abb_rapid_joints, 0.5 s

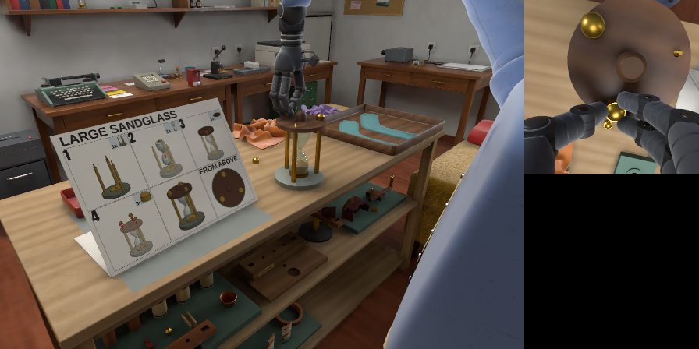R joints 142 34 -125 111 -74 37 64, 685 -200 215, 0 0 -100, -10 100 0, 9, tips 0 -16 175, 15 15 177, -15 17 178. Torso joints 438. Base. Camera 25 578 493, 63 -64 -44, -71 -70 -1
MoveAbsJ [141.6,33.7,-124.6,110.9,-73.7,37.4,64.0], vmax, fine, tool0;
g_MoveTo 9.5;
Set_thumb [0.0,-15.6,175.1];
Set_index [15.2,15.2,177.0];
Set_middle [-15.2,17.5,177.5];
Set_torso [438.4];
Set_base [0.0,0.0,0.0];

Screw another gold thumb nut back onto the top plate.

MoveAbsJ [141.4,34.2,-124.0,111.3,-73.7,37.1,105.8], vmax, fine, tool0;
g_MoveTo 0.0;
Set_thumb [0.0,2.4,167.1];
Set_index [15.2,1.2,172.0];
Set_middle [-15.2,1.3,170.6];
Set_base [0.0,0.1,0.0];
